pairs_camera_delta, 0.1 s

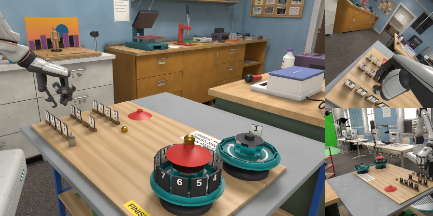R -407 -26 1034, 6 92 39, 73 -31 61, 16, tips 21 48 177, 33 85 178, 9 85 178, -14 57 93, -30 55 85. Base. Camera 465, 2 -94 -34

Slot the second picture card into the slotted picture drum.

position x=-31 y=+23 z=+11 rotation rx=-0.4 ry=+0.4 rz=+0.8 grip=+1 thumb thumb_x=+0 thumb_y=+0 thumb_z=+0 index index_x=+0 index_y=-1 index_z=+0 middle middle_x=+0 middle_y=+0 middle_z=+0 ring ring_x=+0 ring_y=+0 ring_z=-1 little little_x=+0 little_y=+0 little_z=+0 | base forward=+0 left=+0 turn_left=+0.0
